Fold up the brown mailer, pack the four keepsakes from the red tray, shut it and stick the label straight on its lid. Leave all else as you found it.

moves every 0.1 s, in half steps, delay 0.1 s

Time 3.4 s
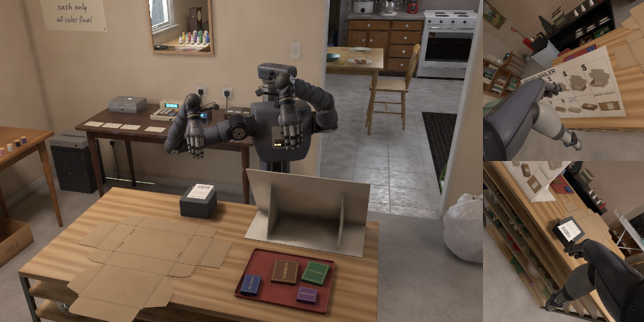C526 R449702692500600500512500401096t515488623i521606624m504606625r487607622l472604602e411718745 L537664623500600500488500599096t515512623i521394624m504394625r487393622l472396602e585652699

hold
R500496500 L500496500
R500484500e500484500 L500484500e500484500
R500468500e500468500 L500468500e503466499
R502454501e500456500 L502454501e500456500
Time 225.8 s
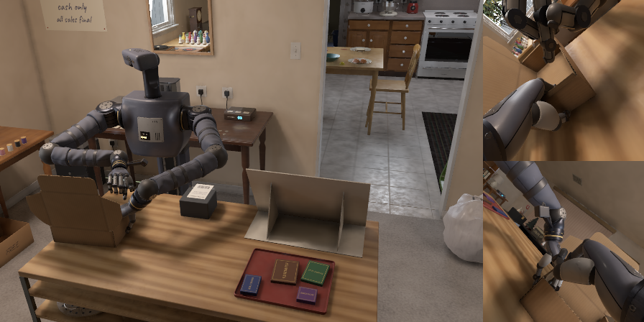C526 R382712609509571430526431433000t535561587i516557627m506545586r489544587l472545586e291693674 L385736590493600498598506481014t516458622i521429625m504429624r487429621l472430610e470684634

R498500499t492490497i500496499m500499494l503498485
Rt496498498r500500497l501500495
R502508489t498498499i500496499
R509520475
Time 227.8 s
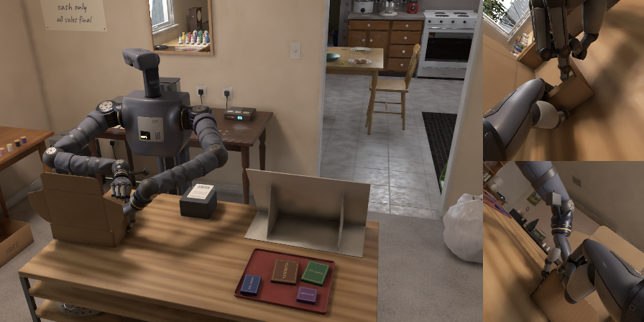C526 R384720606510570429526429434000t521544580i516552626m506543574r490541566l478539560e293699674 L385736590494600497598505482004t514455623i520437624m504436624r488436621l473433609e470684634

R507486493i502491497
R509484497i501492497
hold
R500496500 Lt504476488i500512496m500506498
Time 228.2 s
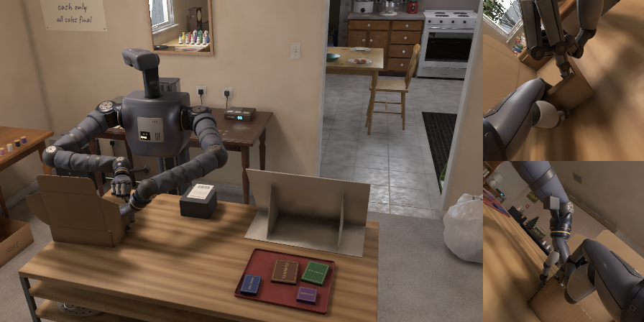C526 R385717605509571430526431433000t521544580i518543623m506543574r490541566l478539560e295696672 L385736590494600498598505481004t514454622i521436624m505435624r488435621l473433609e470683634

Ri500502501
hold
Ri499503501
Ri499503501
R498506496
R497510493
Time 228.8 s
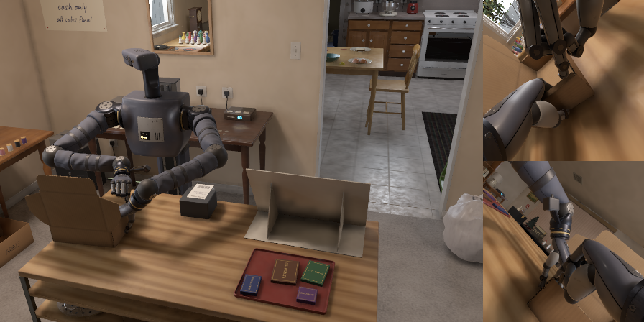C526 R385717605509571430526431432000t521544580i517546624m506543574r490541566l478539560e295696672 L385736590494600498598505481004t515454623i521436624m504435624r488435621l473433609e470683634

R496518495
R497522498
R497528501 Lt505477489m500507497r500504499
R494534501
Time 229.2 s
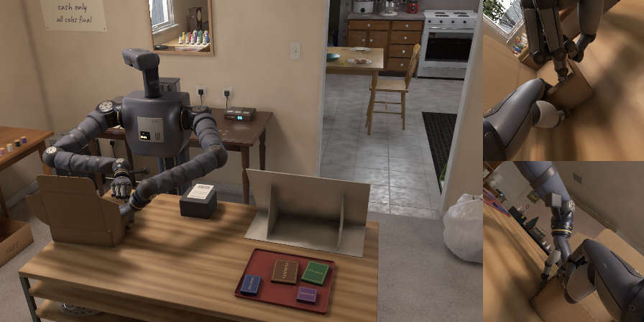C526 R385719604509571430526430433000t521544580i517550625m506543574r490541566l478539560e295697673 L385736590494600497598505481004t515454623i521436624m504435624r488435621l473433609e470683634

R494540498i501495499
R493540496i501494498
R492536494e500502500
Ri501490497e498498499 Li500514496m500508497r500505498
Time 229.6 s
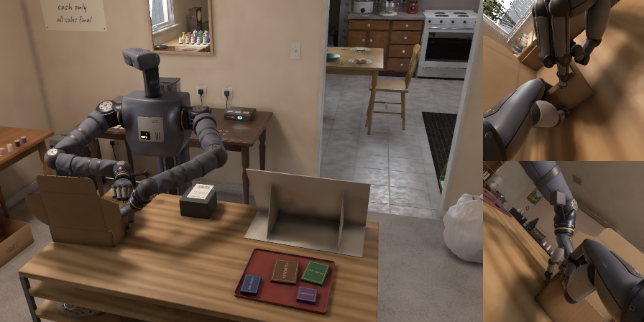C526 R385723605509570430526430433000t521544580i516557627m506543574r490541566l478539560e295700674 L384736590494600497598506481004t515453623i521435624m504435624r488435621l473433609e470684634

Ri501493498 Lt502479490i500516495m500508497
Ri501492498
hold
Ri501492497m500501501
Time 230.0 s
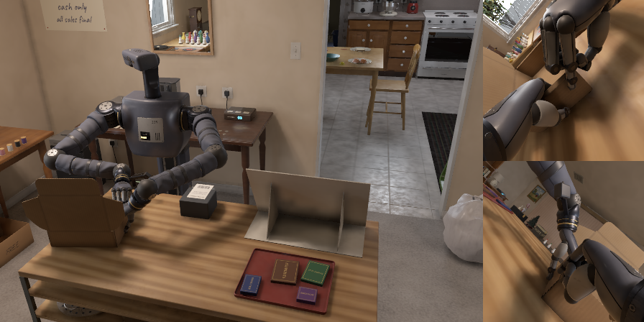C526 R384725604509571430526431433000t521544580i517549625m506543574r490541566l478539560e295700674 L384736590494600498598506481003t517453623i522434625m504435624r487437620l473433609e470684634

R498500499i501494498
R500490500
R502474501
R502452501
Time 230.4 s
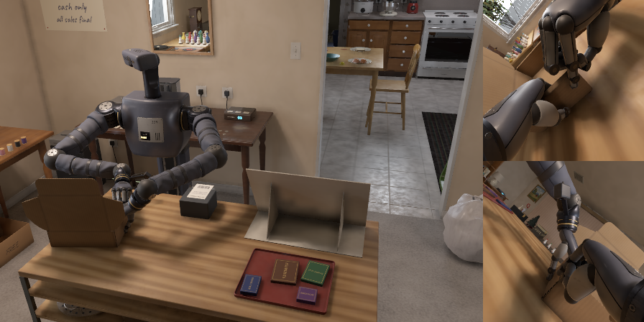C526 R384724604509571430526431432000t521544580i518545623m506544574r490541566l478539560e295700674 L384736590494600498598506481003t517453623i522434625m504435624r487437620l473433609e470684634

R498438503e494462491
R484438506
R468446508503498502500i500501500 Lt501479489m500508496r501503499
R451472498516496506500i500502501 L506504499
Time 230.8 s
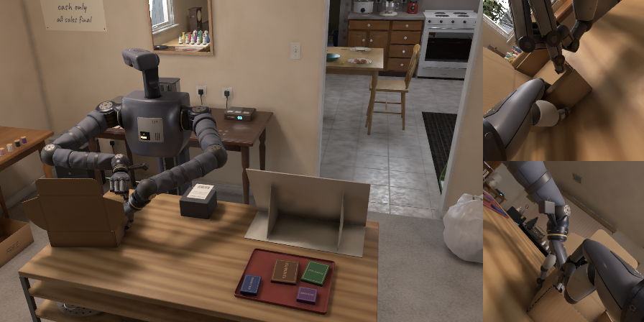C526 R383713605509571430525431433000t521544580i518544623m506544575r490541566l478539560e293693673 L384736590494600498598506481003t517453623i522434625m504435624r487437620l473433609e470684634

R438496485526492508500e447442529 L508504498
R438506481533490508500 L514502497500502500500
R445506482535488509500i499502501 L519502496498504499500
R452504482535488509500 L519502496498504499500
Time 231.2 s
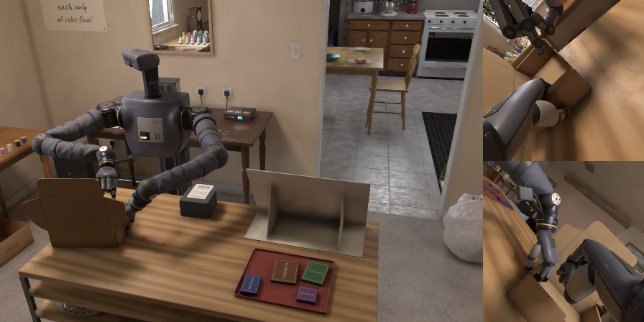C526 R371710604508582443532444424000t521544580i518546624m506544575r490541566l478539560e283682678 L386736590494600498598506481003t517453623i522434625m504436623r488437620l473433609e471684634

R455504482535490509500 L519502496
R455504482535490509500 L516502498500502500500
R455506482533490508500e498440506 L511502498500502500500t500479489r500503499
R455506482533490508500 L506502499
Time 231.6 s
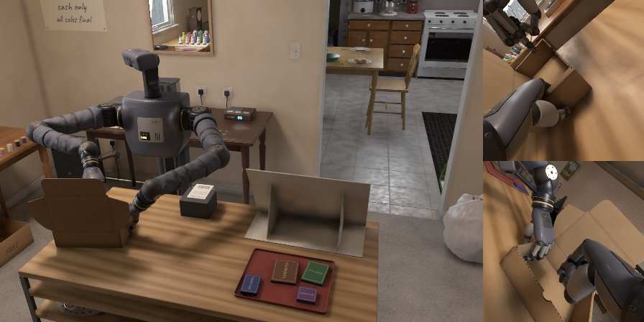C526 R361712601506594466542467415000t521544580i517547624m506544575r490541566l478539560e280669681 L389736589494600498598505479003t517453623i522434625m504436623r488437620l473433609e473684635

R453508481535490509500
R444510479536488507500
R442510478533488508500
R463506487519492503500
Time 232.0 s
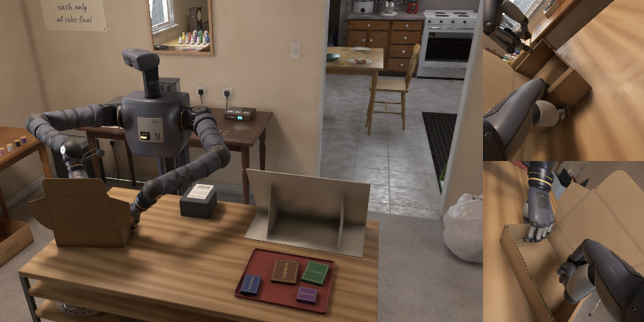C526 R350714597502600491549491414000t521544580i517547624m506544575r490541566l478539560e281661680 L390736589494600498597505478003t517453623i522434625m504436623r488438620l473433609e473684635

hold
R497502501502500501500
hold
Lt499478489m501508497
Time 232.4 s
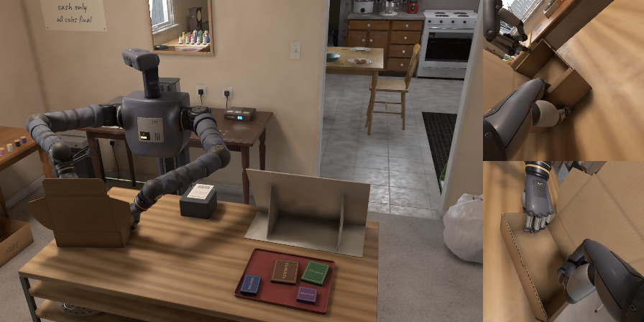C526 R345715596500600500553500415000t521544580i517547624m506544575r490541566l478539560e282662679 L390736589494600498597505478003t517453623i522434624m504436623r488438620l473433609e473684635

Ri500501500
Rt499500508i499509503m500499504r500499501
Rt498493528i499527505m499501520r500498513l501498505
Rt496470541i500540503m498522541r499508537l500501526
Rt495447532i503544498m498555543r498545552l497525545
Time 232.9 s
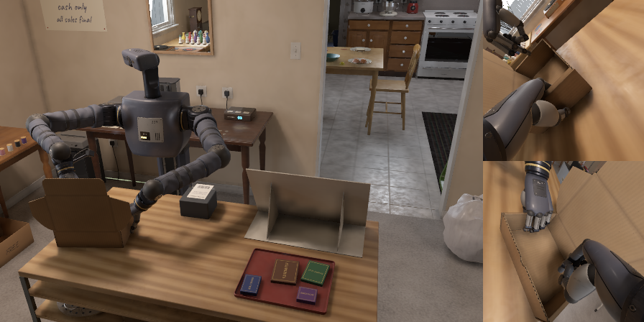C526 R345715596500600500552500415000t520544592i516560628m506543583r490539570l478538561e282662679 L390736589494600498597505478003t517453623i522434624m504436623r488438620l473433609e473684635

Rt496453513i503527496m499552526r498561539l493561536
Rt498475500i504517496m500533507r499549514l495561513
Rt500491498m500516500r500524500l499534496
Rt500497499r500512498l500512495 Lr501504498
